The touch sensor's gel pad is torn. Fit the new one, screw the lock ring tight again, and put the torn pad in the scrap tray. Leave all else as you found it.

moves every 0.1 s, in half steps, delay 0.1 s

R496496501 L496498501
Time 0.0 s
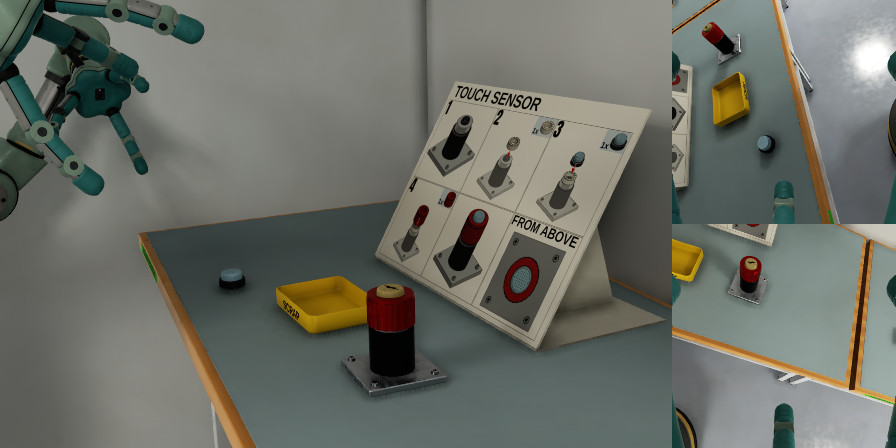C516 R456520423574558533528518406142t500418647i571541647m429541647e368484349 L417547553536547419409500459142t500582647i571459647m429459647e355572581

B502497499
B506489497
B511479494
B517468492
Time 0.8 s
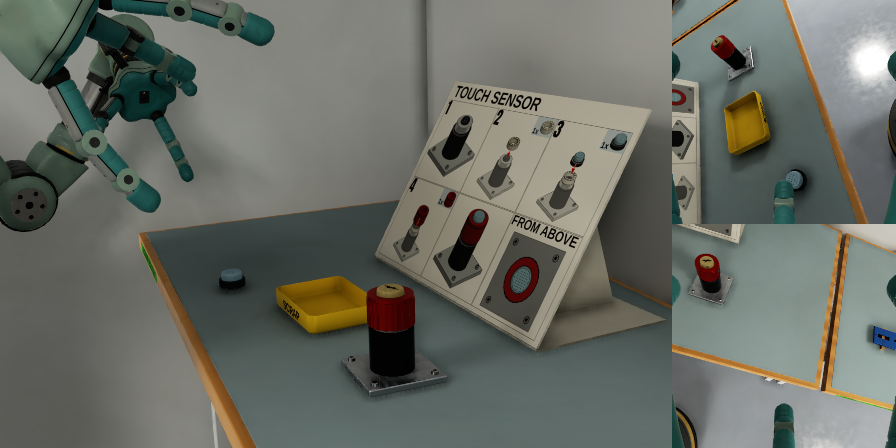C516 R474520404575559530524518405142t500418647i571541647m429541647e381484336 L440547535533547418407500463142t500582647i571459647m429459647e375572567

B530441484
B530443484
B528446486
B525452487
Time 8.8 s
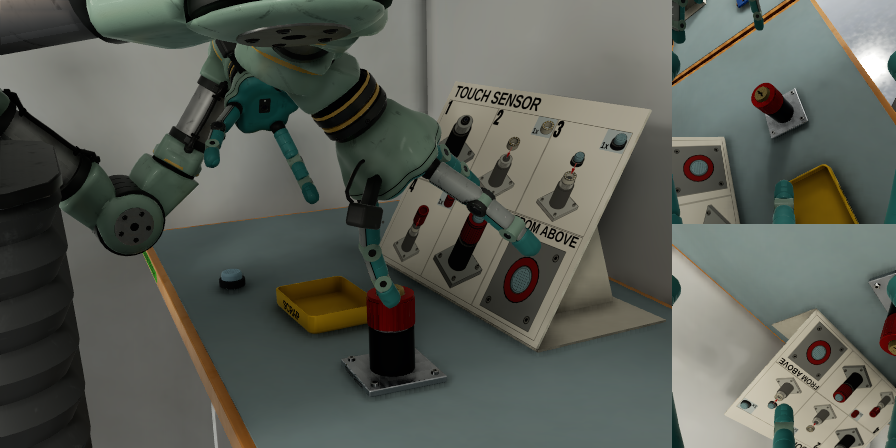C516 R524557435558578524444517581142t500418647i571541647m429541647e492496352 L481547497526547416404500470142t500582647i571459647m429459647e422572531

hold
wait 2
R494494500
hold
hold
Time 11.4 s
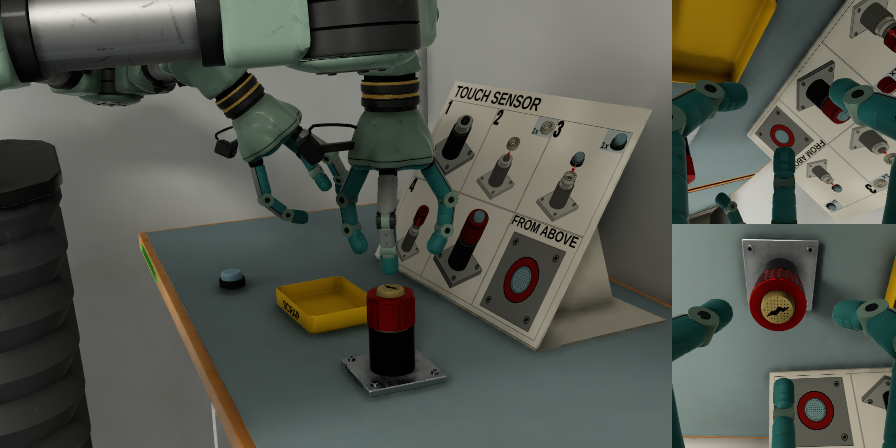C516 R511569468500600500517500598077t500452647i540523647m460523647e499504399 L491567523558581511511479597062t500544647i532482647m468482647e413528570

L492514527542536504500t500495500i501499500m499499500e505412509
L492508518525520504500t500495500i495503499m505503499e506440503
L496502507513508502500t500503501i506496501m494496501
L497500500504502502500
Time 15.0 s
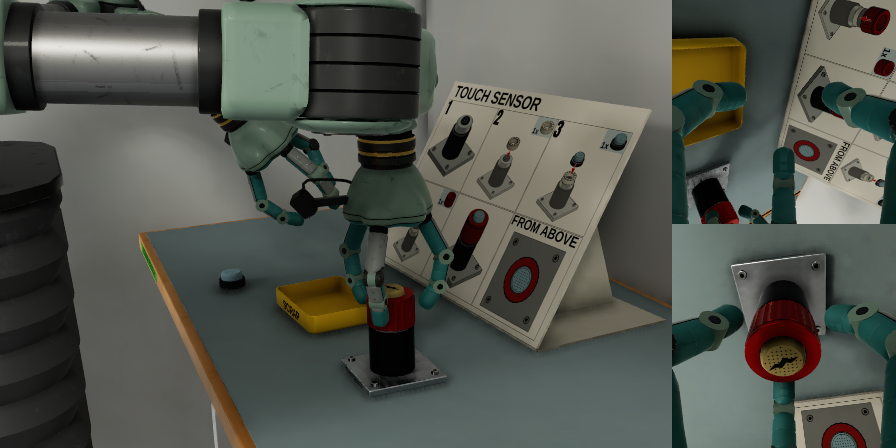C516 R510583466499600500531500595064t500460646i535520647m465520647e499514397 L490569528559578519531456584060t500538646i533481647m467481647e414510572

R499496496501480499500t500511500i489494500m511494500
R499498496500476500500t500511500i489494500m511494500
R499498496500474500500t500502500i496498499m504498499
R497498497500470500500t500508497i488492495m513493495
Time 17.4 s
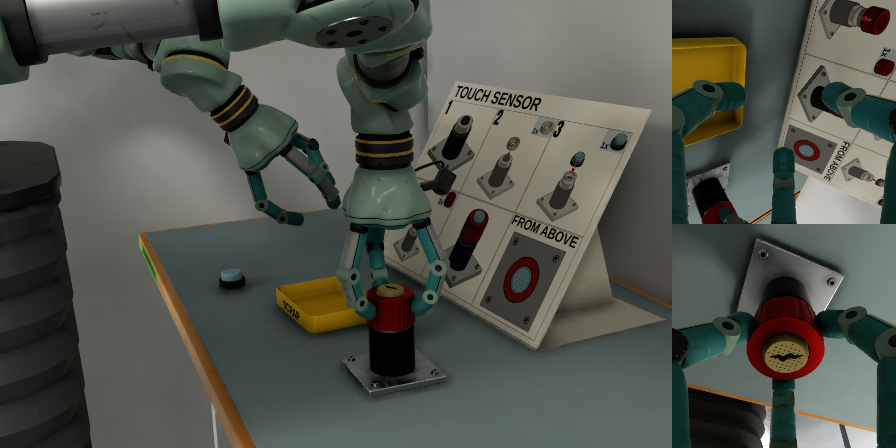C516 R509583466500600500528500404044t500469645i528516646m476514646e499499401 L490569528559578519531456584060t500538646i533481647m467481647e414510572

R503494500501364499500
R503494500500364500500
R501496501500364500500
R501496501500366500500
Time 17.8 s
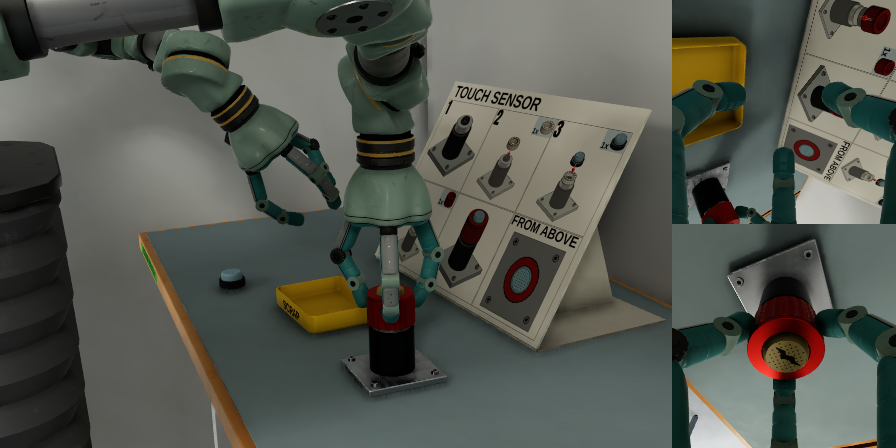C516 R510583466500600500590500457045t500470645i528516646m476514645e498496401 L490569528559578519531456584060t500538646i533481647m467481647e414510572

R499494501501366499500
R499494501501364499500i473477484m527492487
R497496503500372500500
R497496503500410500500
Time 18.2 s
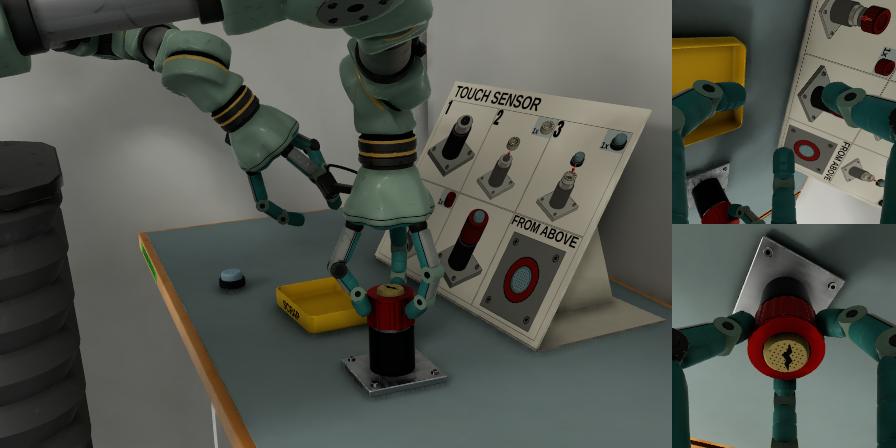C516 R510583466500600501593500537045t500470645i529516646m476515645e498495402 L490569528559578519531456584060t500538646i533481647m467481647e414510572

hold
hold
R493496501500498500500m525491488
hold
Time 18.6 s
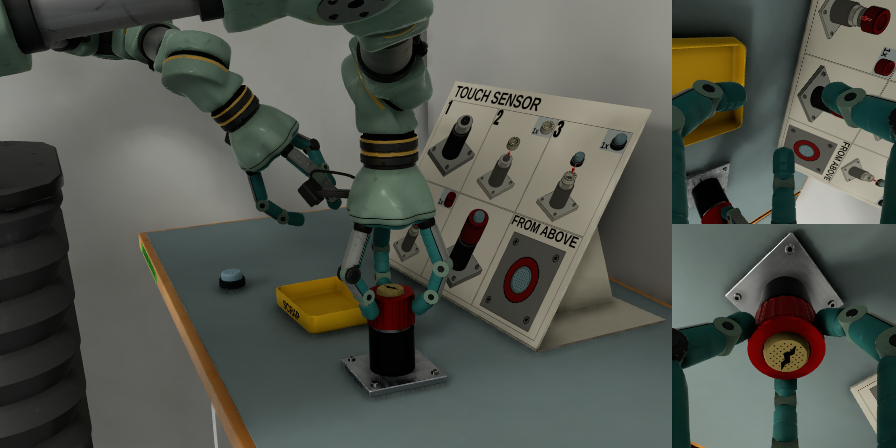C516 R510583466500600500578500563045t500470645i529515646m477515645e498494402 L490569528559578519531456584060t500538646i533481647m467481647e414510572

R497498500
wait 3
R499498499500500500500
hold
Ri472479484m523491489
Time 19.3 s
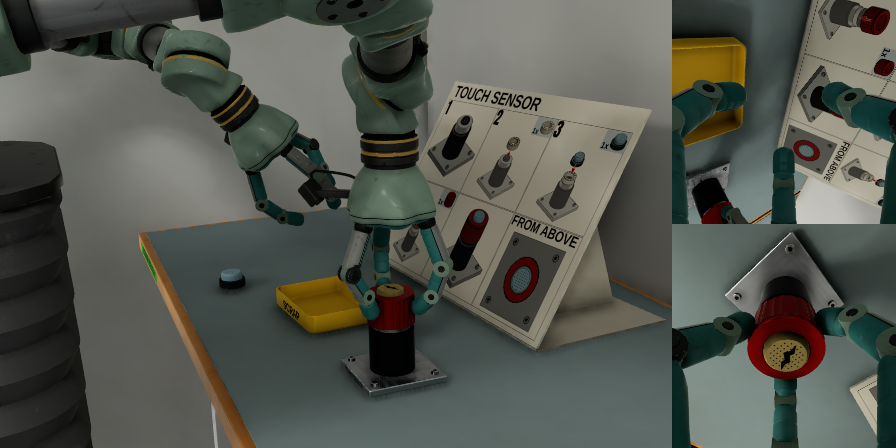C516 R511583466500600500578500563045t500469645i530515646m477515645e498494402 L490569528559578519531456584060t500538646i533481647m467481647e414510572

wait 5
Rt501522491i471480484m522491490
R496496498500506500500t500513496i483488493m513495495
R494496500500516500500t500501500i498499500m501499500
R493496501500530500500t500499500i501500500m499501500
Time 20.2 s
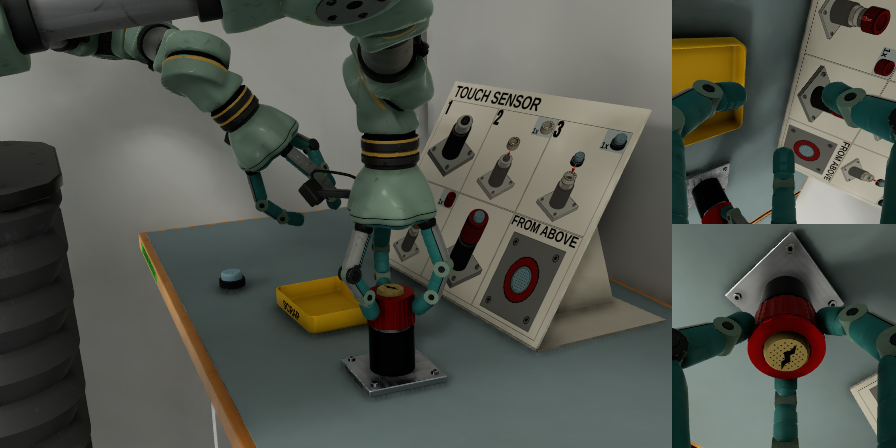C516 R511583466500600500578500562045t500469646i530515646m477515646e498494402 L490569528559578519531456584060t500538646i533481647m467481647e414510572

R493496501500546500500t500497500i502501500m498501500
R494496503500568500500t500497500i503501500m498502500
R497496500500596500500t500494500i504503500m494503500
R497498497500616500500i502503500m492503500
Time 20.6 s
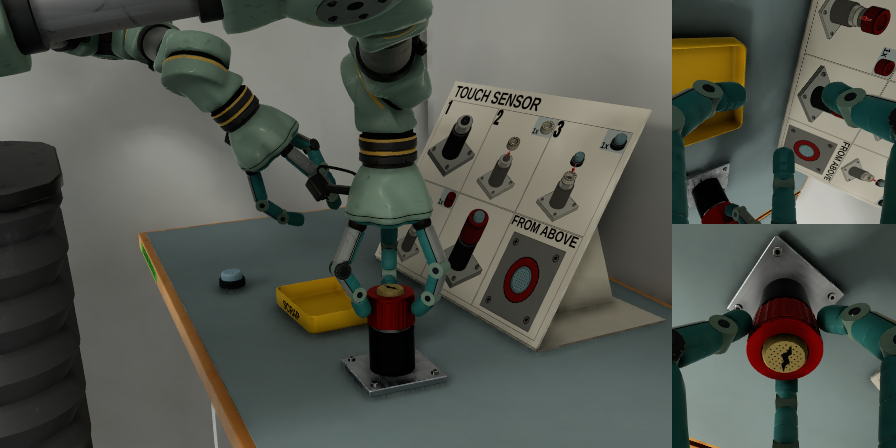C516 R510583466500600501592500540052t500466646i532516646m473518646e498494402 L490569528559578519531456584060t500538646i533481647m467481647e414510572

R499498496500628500500m492502500
R499498496500630500500m496501500
R500498497500632500500m499500500
R497498497500632500500
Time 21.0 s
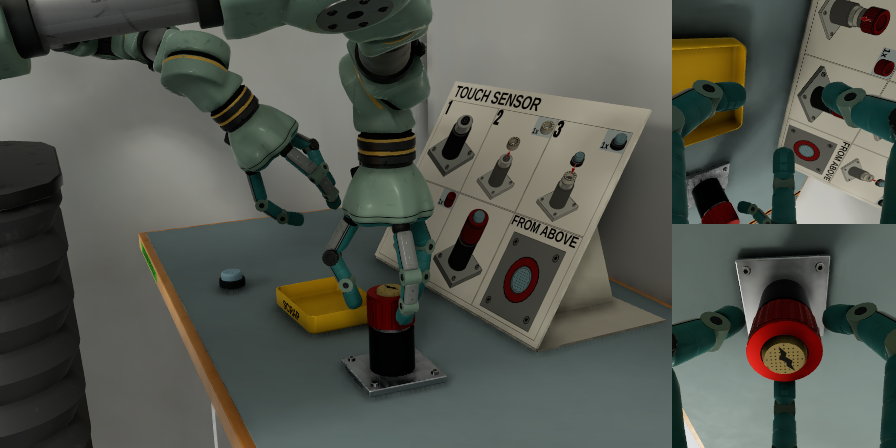C516 R510583466500600501594500467062t500461646i534519646m466520646e498496402 L490569528559578519531456584060t500538646i533481647m467481647e414510572

R497498497500632500500
R497496497500630500500
R497496497500630500500
R499498499500630500500
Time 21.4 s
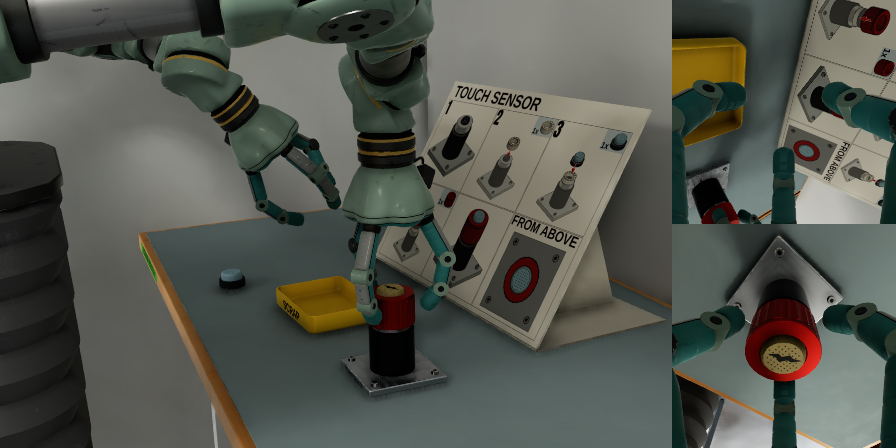C516 R510583466500600500541500409062t500461646i534519646m466520646e499498401 L490569528559578519531456584060t500538646i533481647m467481647e414510572

R499498499500632500500
R497498497500632500500
R497498497500632500500
R497498497501630501500
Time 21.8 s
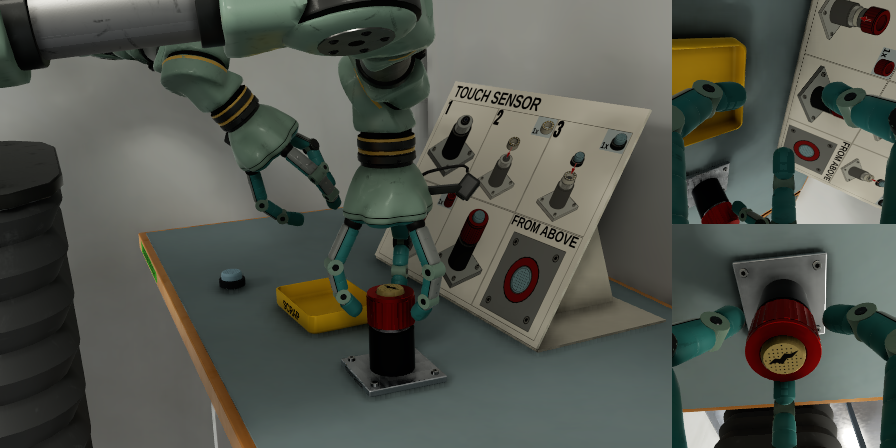C516 R510583466500600500462500408062t500461646i534519646m466520646e499500400 L490569528559578519531456584060t500538646i533481647m467481647e414510572

R500498497500630500500
R500498497500630500500
R499498499500632500500
R497496497500632500500
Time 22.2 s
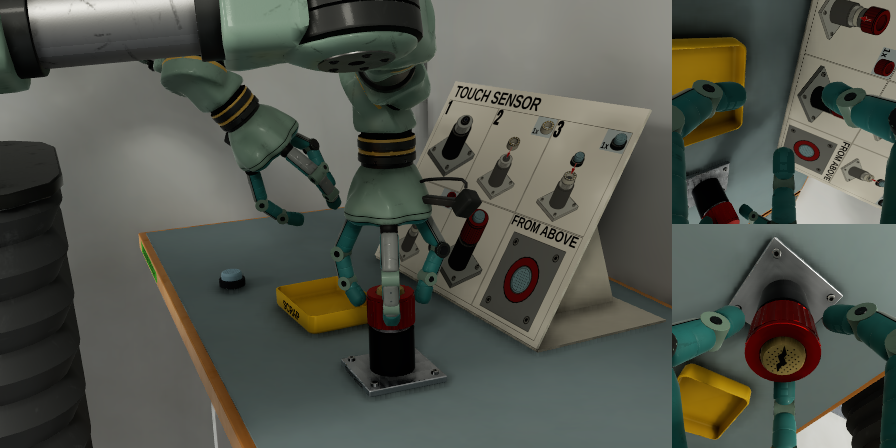C516 R510583466500600500407500464062t500461646i534519646m466520646e499503399 L490569528559578519531456584060t500538646i533481647m467481647e414510572

R497498497500632500500
R497498497500630500500
R499498499501630501500
R497498497501630501500
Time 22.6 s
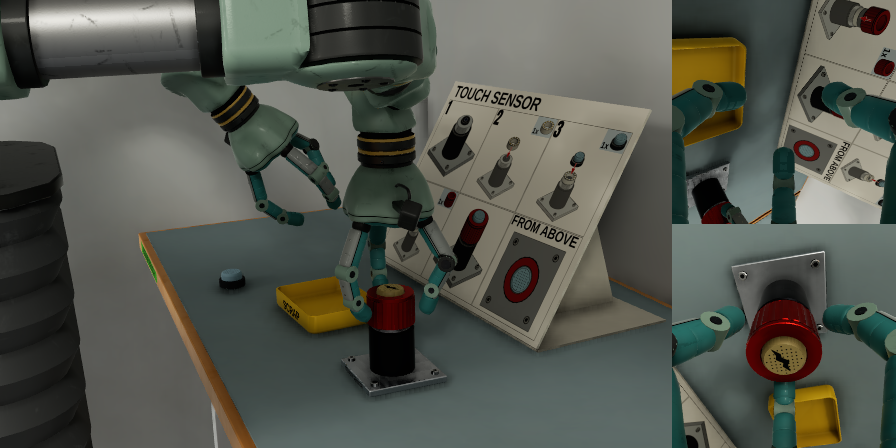C516 R510583466500600500410500543062t500461646i534519646m466520646e500507398 L490569528559578519531456584060t500538646i533481647m467481647e414510572

R500496497500632500500
R497498497500612500500
R499498499500568500500
R497498497500528500500
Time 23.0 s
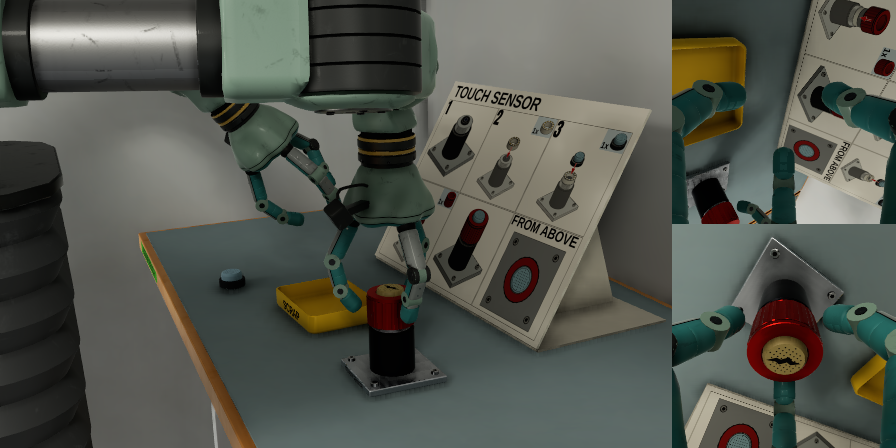C516 R510583466500600500467500594062t500461646i534519646m466520646e500511397 L490569528559578519531456584060t500538646i533481647m467481647e414510572

hold
hold
hold
R499498499500490500500t500506500i494497500m506496500
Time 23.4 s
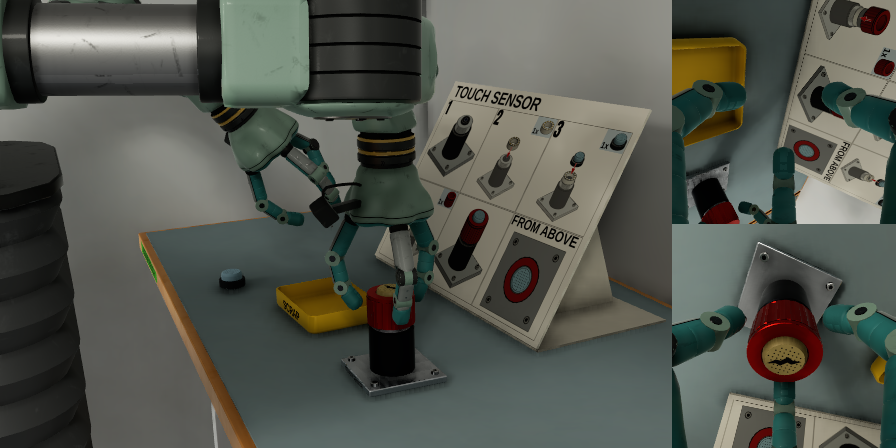C516 R510583466500600500479500598062t500461646i534519646m466520646e500512397 L490569528559578519531456584060t500538646i533481647m467481647e414510572

R499498499500480500500t500501501i497499500m502498500
R499496499500474500500t500509499i487493497m512493497
R497496497500474500500t500504500i496498500m504498500
R497498497500470500500t500505500i497498500
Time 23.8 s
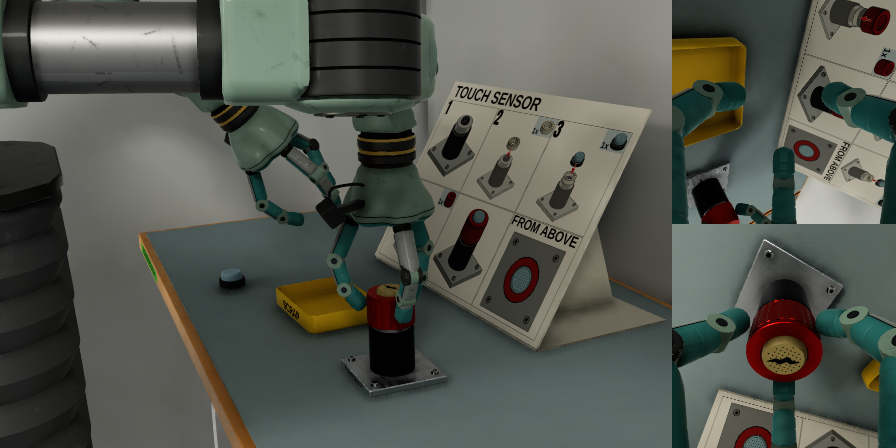C516 R510583466500600500468500595049t500467646i528516646m472516646e500511397 L490569528559578519531456584060t500538646i533481647m467481647e414510572

R499498496500458500500t500503499i496497499m505498499
R500498497500428500500t500512496i484490494m517491494
R500496497500398500500t500520492i474484487m528485487
R499496499501378499500t500522491i472483484m530484484
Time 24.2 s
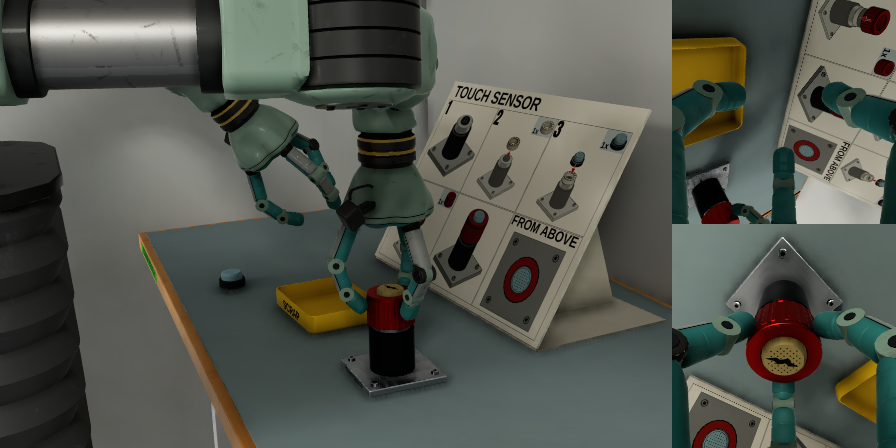C516 R510583466500600500439500579046t500469646i527516646m472515646e500510397 L490569528559578519531456584060t500538646i533481647m467481647e414510572

R497496497501368499500m529485485
R497496497501366499500i472484485
R499496499500364500500
R497496497500366500500
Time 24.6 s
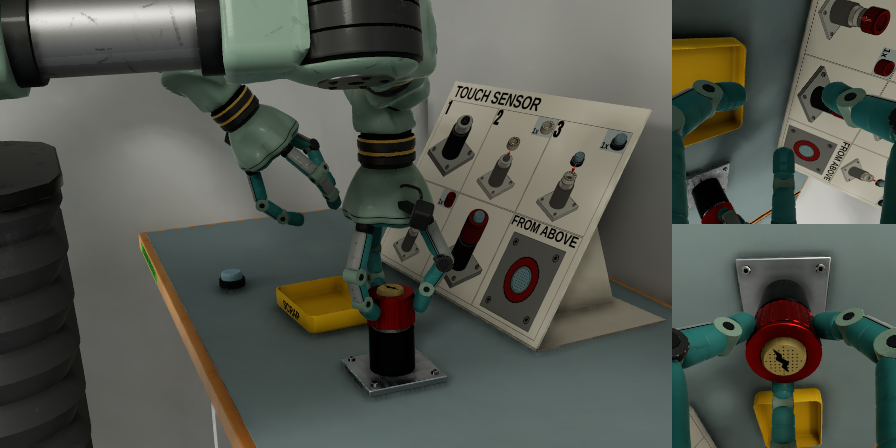C516 R510583466500600500401500511045t500470646i526515646m473515646e500506398 L490569528559578519531456584060t500538646i533481647m467481647e414510572

R497496497500364500500
R497496497500366500500
R497496497500364500500
R497496497501366499500t500521492m530487485
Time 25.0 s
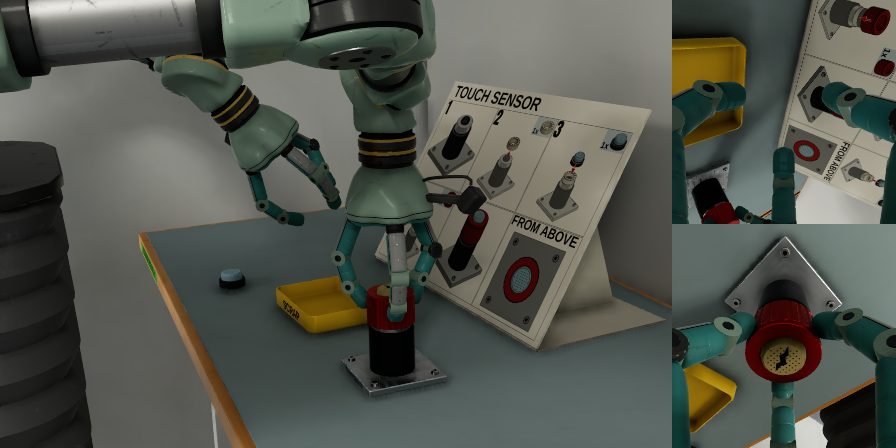C516 R510583466500600500425500434045t500470646i526515646m473515646e499502399 L490569528559578519531456584060t500538646i533481647m467481647e414510572

R497496497501364499500
R497496497500366500500
R497496497500366500500
R497496497500366500500
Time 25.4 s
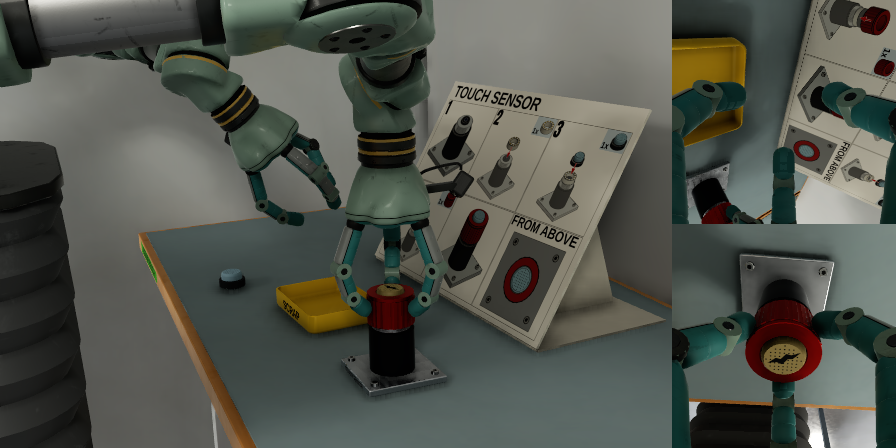C516 R510583466500600500499500400045t500470646i527515646m473515646e499499400 L490569528559578519531456584060t500538646i533481647m467481647e414510572

R497496497501364499500
R499496496501364499500
R499496496500364500500
R499496496500366500500
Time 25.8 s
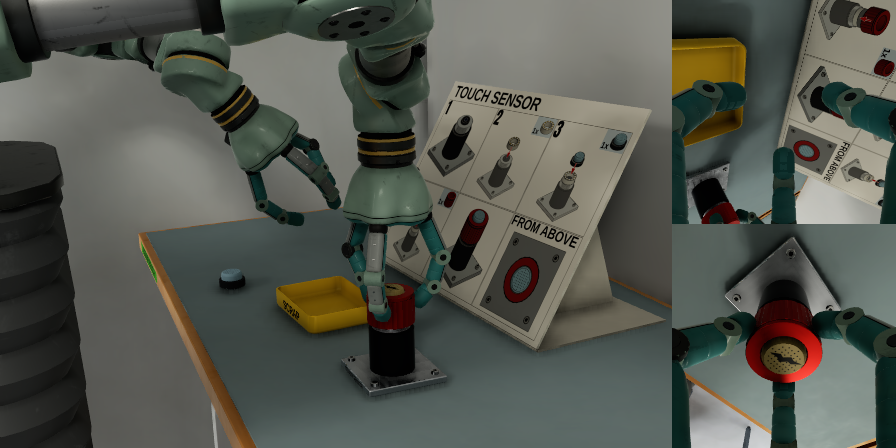C516 R510583466500600501573500432045t500470646i527515646m473515646e499497401 L490569528559578519531456584060t500538646i533481647m467481647e414510572

R499496496500366500500i471486485
R499496496501366499500
R499496496501364499500
R499496496501364499500
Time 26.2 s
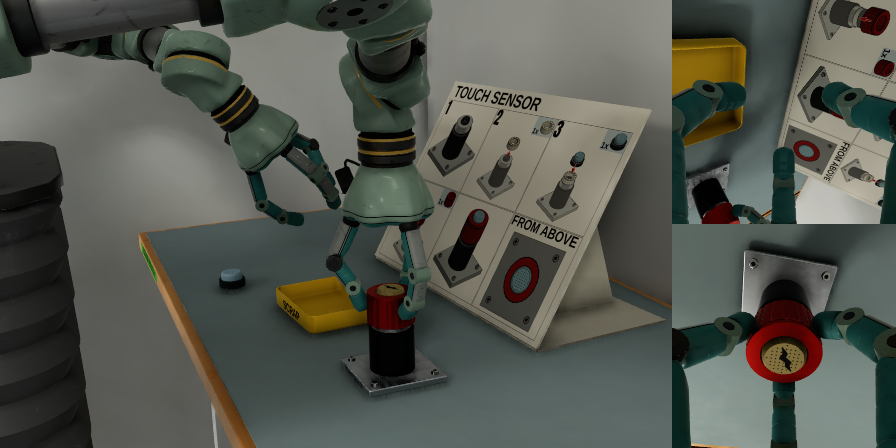C516 R510583466500600500600500508045t500470646i526515646m473515646e498495402 L490569528559578519531456584060t500538646i533481647m467481647e414510572

R499496496500372500500
R499496496500412500500
R500496497500456500500
hold
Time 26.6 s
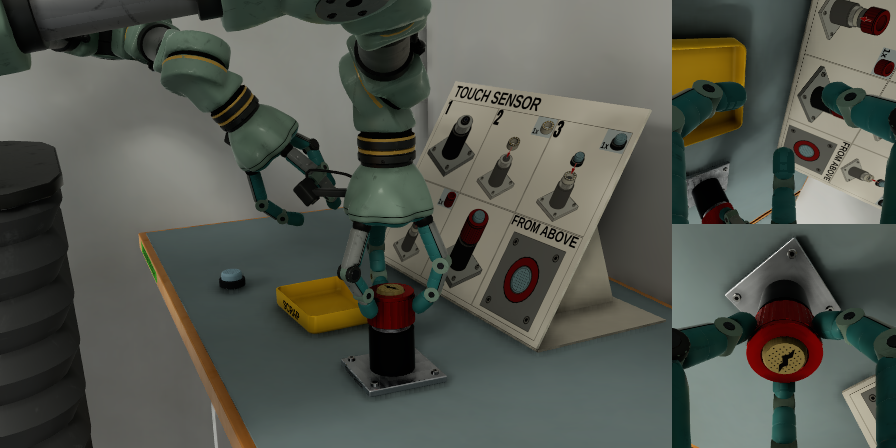C516 R510583466500600500572500569045t500470646i527515646m473515646e498494403 L490569528559578519531456584060t500538646i533481647m467481647e414510572

hold
hold
R500496497500512500500t500515495i477489490m523490490
R500496497500524500500t500505499i492496498m508496498
R499496496500542500500t500499500i500501500m499500500
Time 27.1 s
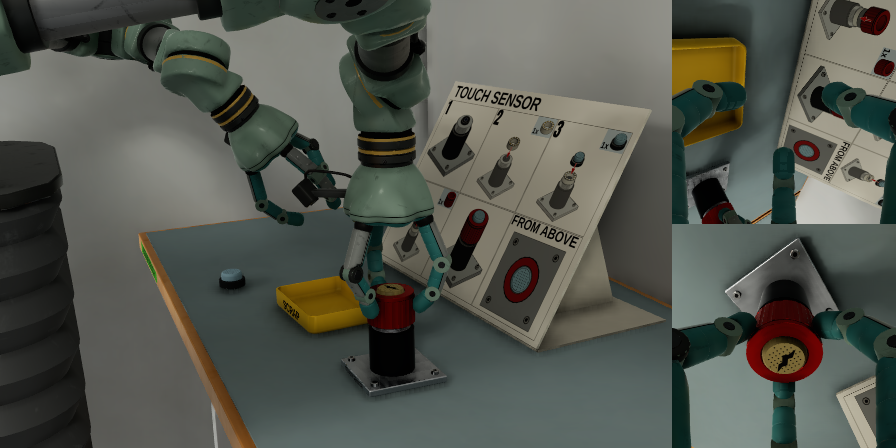C516 R510583466500600500571500570045t500470646i527515646m474516646e498494403 L490569528559578519531456584060t500538646i533481647m467481647e414510572

R497496497500558500500t500498500i501501500m498501500
R497498497500586500500t500497500i502502500m497501500
R499498499500610500500t500497500i502502500m496501500
R497498497500628500500t500494500i504503500m495502500
